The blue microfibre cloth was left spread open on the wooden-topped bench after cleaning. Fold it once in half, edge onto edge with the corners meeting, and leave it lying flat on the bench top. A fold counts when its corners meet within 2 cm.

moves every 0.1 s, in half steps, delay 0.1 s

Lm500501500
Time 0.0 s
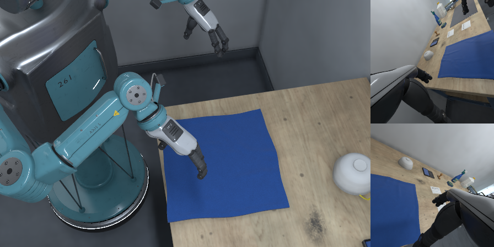C556 R492712366500600500581500441096t515488623i521606624m504606625e412687344 L508714460500600500419500559096t515512623i521394624m504394625e505711528

R497504494500496500500t500506501i500494501m500494500 L493502493500496500500t500494501i500506501m500506500e505492494
R497510486500492500500t500511501i500489501m500488500 L484504479500490500500t500489501i500511501m500512500e515478485
R494518478500484500500t500511501i500488501m500488500 L475508462500484500500t500489501i500512501m500512500e524460472
R494526474500478500500t500512500i500489500m500488500 L466514449500480500500t500488500i500512500m500512500e528440455
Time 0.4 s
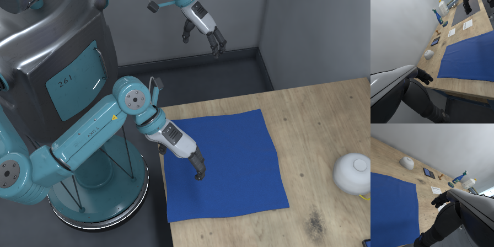C556 R491714364500600500584500446082t515498624i521595626m504596625e410689342 L505715456500600500415500553082t515502624i521405626m504405625e508707525

R494534472500476500500t500512500i500489500m500488500 L461518443500476502500t500488500i500511500m500512500e529428443
R494538472500474500500t500512500i500489500m500488500 L457520445498474500500t500488500i500511500m500512500e527428436
R494540476500474500500t500512500i500489500m500488500 L457524447498474500500t500488500i500511500m500512500e520430424
R494540480500474500500t500511500i500489500m500488500 L459528447500476500500t500489500i500511500m500512500e513436417
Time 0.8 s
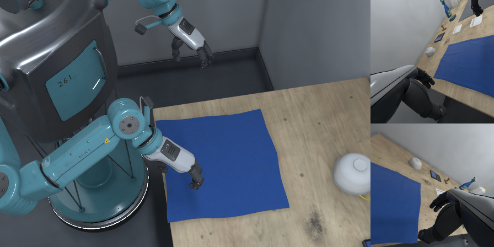C556 R490722358500600500593500463053t515512625i521581626m504581625e403694338 L496719444500600500407500537053t515488625i521420626m504420625e513692511

R494542482500476500500t500510500i500488500m500488500 L461530447500476502500t500490500i500512500m500512500e504444411
R497542484502476500500t500509500i500494500m500495500 L462534449500474500500t500491500i500506500m500505500e498454406
R497544488502474500500t500503500i500495500m500495500 L464538453500474500500t500497500i500505500m500504500e492468408
R497544488500474498500t500503500 L466542453500474500500t500497500e486484409
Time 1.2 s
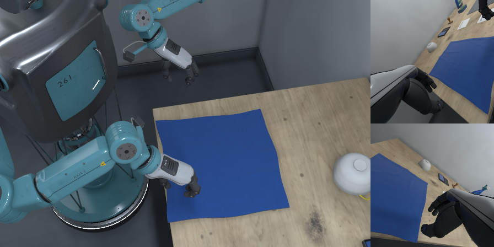C556 R489731355500600500598500481032t515523625i521570626m504570625e398699336 L488727433500600500402500519032t515477625i521430626m504430625e513682491

R497544490500476498500t500503499i500496499 L466546457498474500500t500498499i500504499e483488417
R497546492500476500500t501510498i500492498m500496499 L469550461498476500500t501490498i500507498m500504499e477484424
R497546494500474500500t500502500i500499500m500499500 L475556464500476500500t500498500i500501500m500501500e474484428
R499544494500474500500t500498501i500503501m500501500 L477560468500474502500t500501501i500497501e472492432
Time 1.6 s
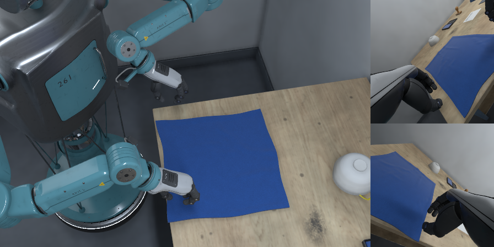C556 R488739354500600500600500497022t516529623i521564624m504566625e395702335 L482736425500600500400500503022t516472623i521436624m504433625e509680477

R499540494500480500500 L482554475498480500500i500496501m500498500e478492450
R500530496500488500500t500498500i500502500 L489542485498488500500m500499500e481486465
R498518500500494500500 L495526492500494500500e488486481
L498512498
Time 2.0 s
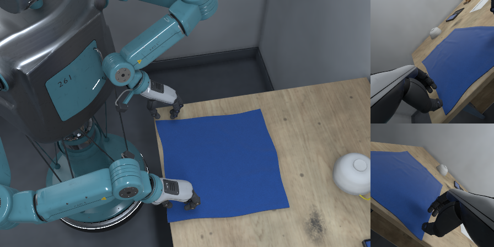C556 R488747353500600500599500510028t515525624i521568625m504568625e394706336 L479746421500600500401500490027t515474625i521432626m504432625e504678466

hold
hold
R500502500 L500500500
R500514498 L500512496
R501528494 L497528492
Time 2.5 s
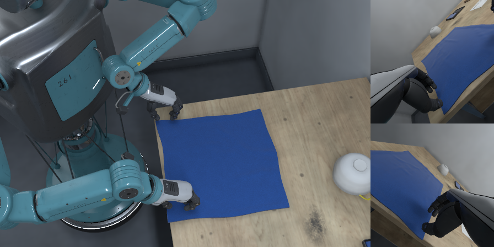C556 R488747353500600500599500510028t515525624i521568625m504568625e394706336 L478747421500600500401500490027t515474625i521432626m504432625e503677465

R502536496 L497536492
R500534498 L498534496
R500526500 L500526498
R500516500 L500518500
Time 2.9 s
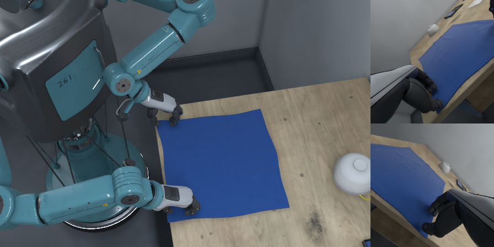C556 R488755352500600500599500510028t515525624i521568625m504568625e393710337 L478754419500600500401500490027t515474625i521432626m504432625e502682462

R500508500
L500502500500498500500
R500502500
hold
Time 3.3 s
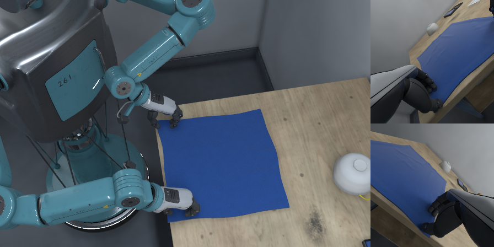C556 R488756352500600500599500510028t515525624i521568625m504568625e393710337 L478756419500600500401500489027t515474625i521432625m504432625e502683462

hold
R500506500 L500502500t499501499
R500508500 L500504500
R500508500
hold
Rt500501501m500501501
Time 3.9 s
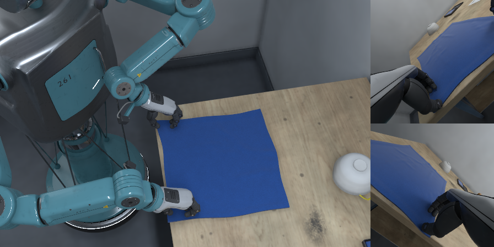C556 R488756352501600500599499510028t515525625i521568625m504568625e393711337 L478756419500600500401500489028t515475624i521432625m504432625e502683462

Lt500500501
Rt500503500i500498500m500498500 Lt500499501i500503500m500502500
Rt500507499i500496500m500495500 L502504500t500497501i500505500m500505500
R502508500 L504506502t500495500i500505500
R502508500t500506500i500496500m500496500 Lt500494500i500506500m500505500
R502508500t500504500i500496500m500495500 Lt500494500i500506500m500505500
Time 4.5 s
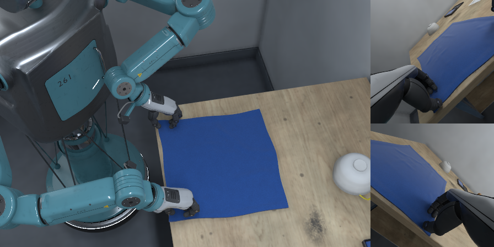C556 R489756352501600500599499510018t515531624i521564625m504563625e393711337 L479756420500600500401500489019t515471625i521437626m504437625e503683462

R502508500t500504500i500496500 L502506500t500495500i500506500m500505500
Rt500505500i500495500m500496500 Lt500494499i500507499m500505500
Rt500505500i500496500m500496500 L502506500t500494499i500507499m500505500
R502508500t500505500i500495500m500496500 L502506500t500494500i500506500m500505500
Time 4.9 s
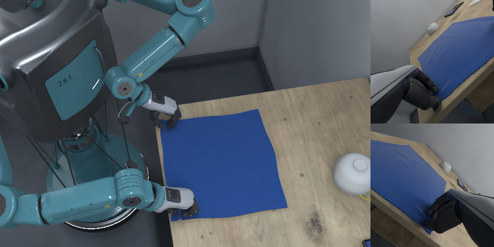C556 R489756352501600500599499510010t515534625i521559625m504559625e394711337 L479756420500600500401500489008t515466624i521443626m504442625e503683463

Rt500506499i500495500m500496500 L504504500i500505500m500505500
Rt500506499i500495500m500496500 Lt500495500i500506499m500505500
R502508498t500506500i500495500m500496501 L502506500t500497499i500507498m500505500
R502506498i500494499m500495500 L502502500m500506500
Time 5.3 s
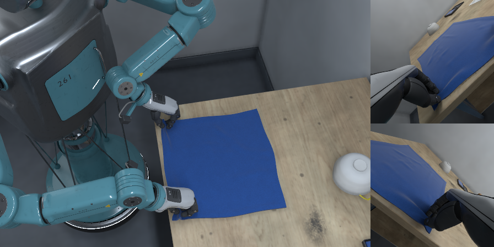C556 R490756352501600500599499510002t515537625i521554626m504554626e394711337 L479756420500600500401500489002t515465626i521448626m504447626e503683463

R500488498t500501500i500493499m500494500 L502486500m500506500
R500464498i500493498m500494499 L500462500t501484495i499507497m500504497
R500434498t500512496m500497498 L500434500t502472489i498515493m500506495e503454514
R498412500t502526491i498487494m501495496 L498414500t504463483i497521489m501509493e495430512
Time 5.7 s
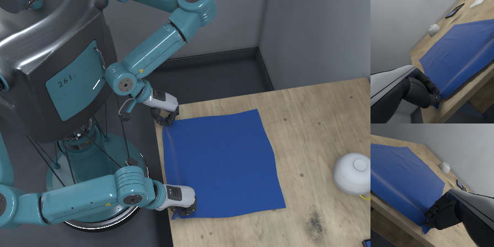C556 R490751352500600500599500510000t515535626i522551626m504549626e395709337 L479751420500600500401500489000t515464625i521450625m504451625e503681464

R496406500t503537484i497480490m501491494 L498408500e487410513
R496408500t504538482i497478489m501490494 L496410500e479404518
R498424500 L496426500e479424516
R498446500 L496448500e487454513
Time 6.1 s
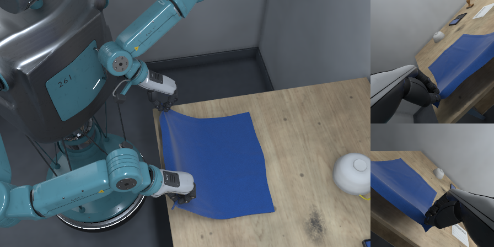C556 R489730352500600500599500510000t516539625i522552626m506551625e396699335 L479730420500600500401500489000t516463625i522449626m507450625e500660468

R500472500 L500472498e495482506
hold
hold
hold
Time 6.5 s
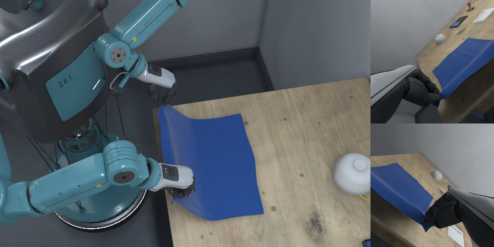C556 R489727352500600500599500510000t516539625i522552626m507551625e397697335 L479726420500600500401500489000t516463625i522449626m507450625e499658469

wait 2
R516510501 L518510502e503492512
R534520503 L539520505e506486524
R553530506500502496500 L561530507e515500531
R565536507497504492500 L573538506500502500500
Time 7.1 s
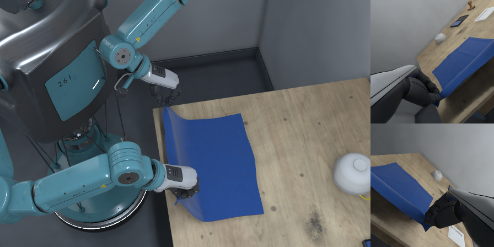C556 R492728352500600500599500510000t516539625i522552626m507551625e400698337 L482728420500600500401500489000t516463625i522449626m507450625e499657471

R569540506497506492500 L577542507
R569542506497506490500 L577542509
R569542506497506490500 L577542507498502500500e527542536
R569544506497506490500 L577544507
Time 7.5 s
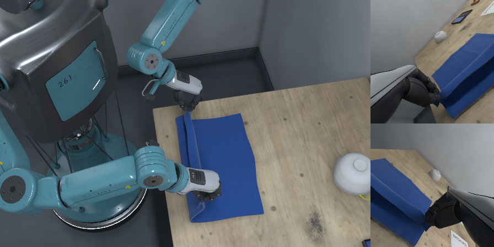C556 R508738354506600498600494506000t516539625i522552626m507551625e412702345 L500738422500600500401500490000t516463625i522449626m507450625e506664480

R567546506497506490500 L577548507
R565546507497506490500 L573546508
R557540505497504492500 L563540507500502498500
R547534504 L553534506
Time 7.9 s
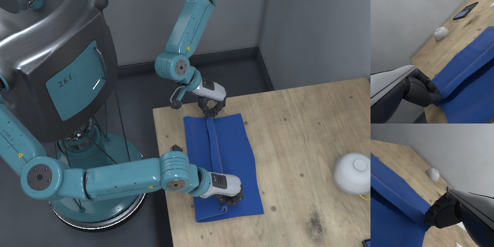C556 R522747355512599497599488503000t516539625i522552626m507551626e422706355 L516748423500600500400500491000t516463625i522449626m507450625e510671486

R534524503 L539526505
R524516502 L526516502
R512508501 L512508501
hold
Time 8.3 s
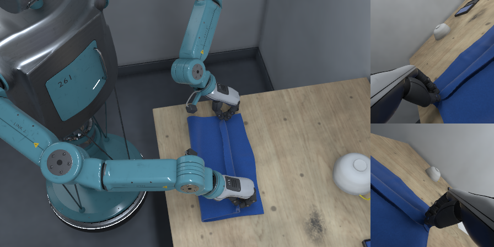C556 R529752356513599496599488502000t516539625i522552626m507551626e428705362 L524752424500600500400500491000t516463625i522449626m507450625e511674487

R500502498500502498500 L500500500
hold
hold
R502498500t503535483 L502500500t503466484m498509495
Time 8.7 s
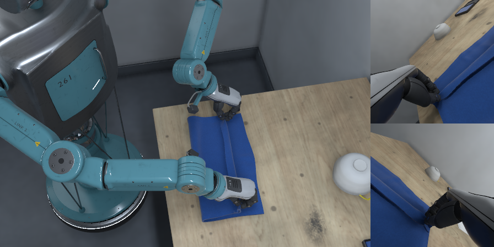C556 R529752355513599496599487502000t516539625i522552626m507551626e427706362 L524753424500600500400500491000t516463625i522449626m507450625e511674487

R504498500t502523489i498487493m498496496 L504498500t502477490i498512494m498503497
R504496502t500500497i499507500m498511500 L506496499t500499497i499490501m497488500
R504496502t499483499i499518499m498515499 L504494500t499514499i500483500m498479500
R504492502t499480500i499519500m499519501 L504494500t500518500i500481500m499480501
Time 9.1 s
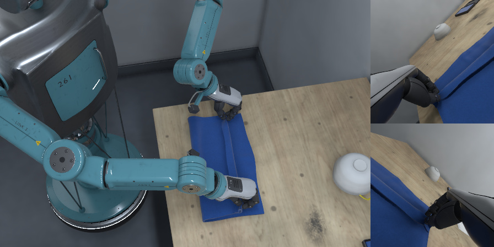C556 R530751356513599496599487502002t515539624i522556626m505557625e428705363 L525752424500600500400500491002t516461623i521444626m505444624e511674488

R504488500i499515499 L504490504t499517501i500485499e498488504
R499476490t500493500i500506500 L499476512t500507500i500493499e497478512
R492460479t500499500i500501500m500502500 L492460521t500502500i500498500
R481440469 L482440528
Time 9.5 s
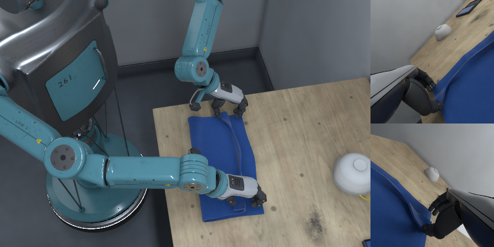C556 R530748354513599496599487502037t515521624i521573625m504572626e428702362 L525748425500600500400500491036t515479624i521427625m504428625e511670490

R475430466 L471428533
R469420461 L460420529i500501500
R465424465e470466454 L454424526e484454527
R468436473 L460438520
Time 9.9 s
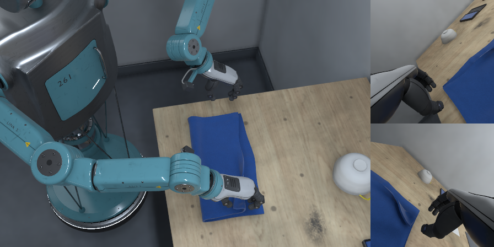C556 R524732347514599496599486502036t515521624i521573625m504572625e422696353 L518733431500600499400500492036t515479624i521427625m504428625e509662498

R476456480 L469456513
R489476489 L484476505
R496494498
L500500500
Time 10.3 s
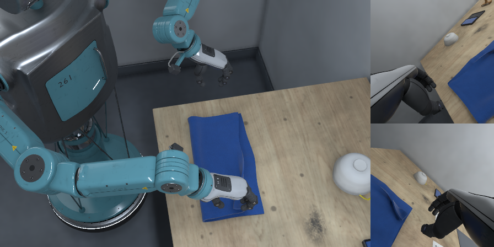C556 R520724343514599496599486502036t515521624i521573625m504572625e420693350 L513725434500600499400500491036t515479624i521428625m504428625e507658500

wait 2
R500500500
hold
R498506504500500498500
R495518516499504490500
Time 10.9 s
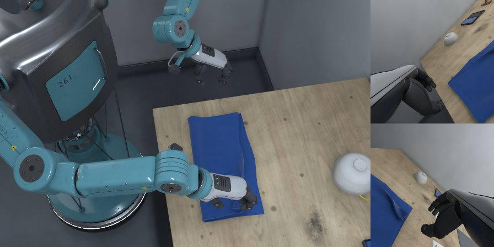C556 R520724344514599496599486502036t515521624i521573625m504572625e419694349 L513725434500600500400500491036t515479624i521428625m504428625e507658500

R492538527500508482500
R491556539502512472500
R492570545503514466500
R498578544503514464500
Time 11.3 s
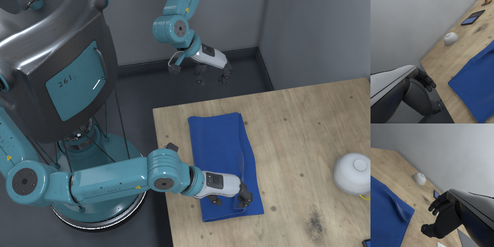C556 R519733350529596495596471495036t515521624i521573625m504573625e410707344 L513725434500600500400500491036t515479624i521428625m504428625e507658500

R505574536503510470500
R508560523502506480500
R511542513501504490500
R516528505500502496500
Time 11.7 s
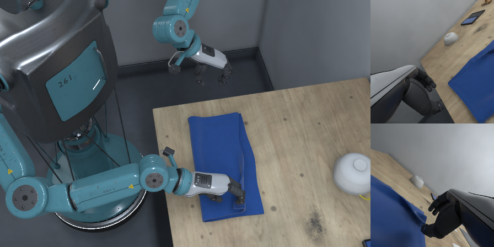C556 R521747356546589494588454488036t515521624i521573625m504572625e406720348 L513725434500600500400500491036t515479624i521428625m504428625e507658500

R526518500
R534510497
R542504496
R546502496
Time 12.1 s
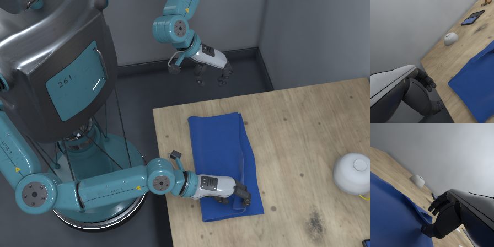C556 R526750356546588494588453488036t515521624i521573625m504573625e410721351 L513725434500600500400500491036t515479624i521428625m504428625e507658500

R548502496
R548502496
R546502496
R544502496
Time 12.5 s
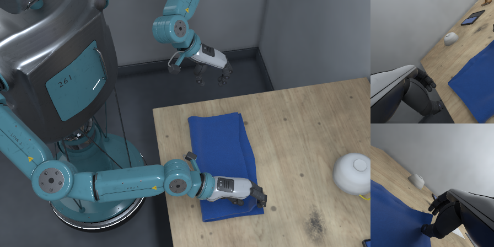C556 R536751356546588494588453488036t515521624i521573625m504573625e420716357 L513725434500600500400500491036t515479624i521428625m504428625e507658500

R540496497
R532486497
R522474496
R509456491
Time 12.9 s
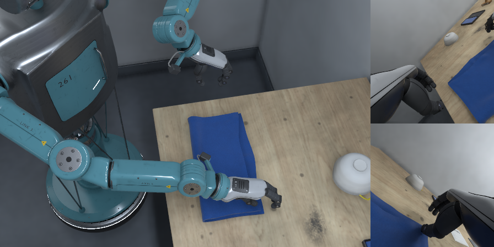C556 R544750355546588494588453488036t515521624i521573625m504573625e429710366 L513725434500600500400500491036t515479624i521428625m504428625e507658500

R497436486e492468473
R482424475e476466450
R473420470
R469426467
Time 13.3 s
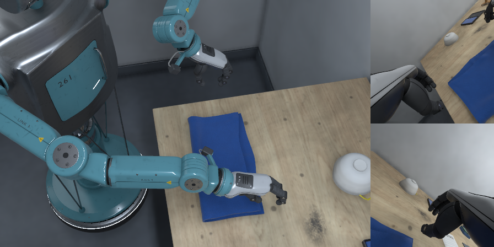C556 R544738352546588493587453488036t515521624i521573625m504573625e428704362 L513725434500600500400500491036t515479624i521428625m504428625e507658500

R473438468
R480458476
R487474485
R493490493
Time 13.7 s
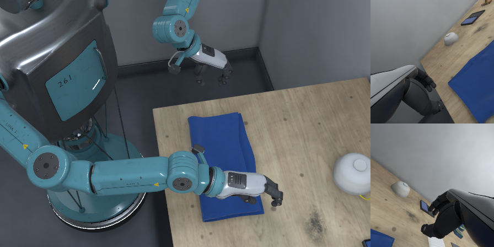C556 R538725346546588493587453488036t515521624i521573625m504573625e422699354 L513725434500600500400500491036t515479624i521428625m504428625e507658500

hold
hold
hold
hold
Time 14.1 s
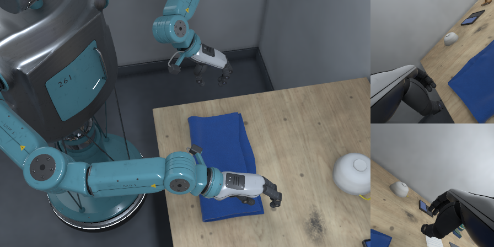C556 R537723345546588493588453488036t515521624i521573625m504573625e422699353 L513725434500600500400500491036t515479624i521428625m504428625e507658500

hold
hold
hold
hold
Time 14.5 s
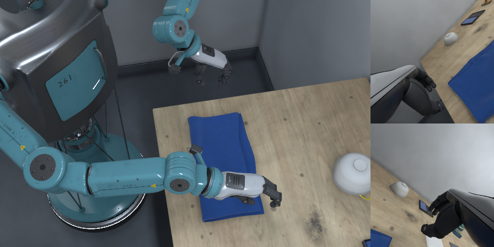C556 R537723345546588494588453488036t515521624i521573625m504573625e422699353 L513725434500600500400500491036t515479624i521428625m504428625e507658500

hold
hold
hold
hold
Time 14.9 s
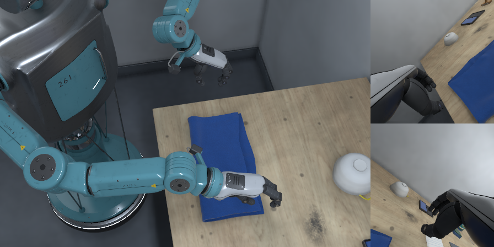C556 R537723345546588494588453488036t515521624i521573625m504573625e422699353 L513725434500600500400500491036t515479624i521428625m504428625e507658500

done
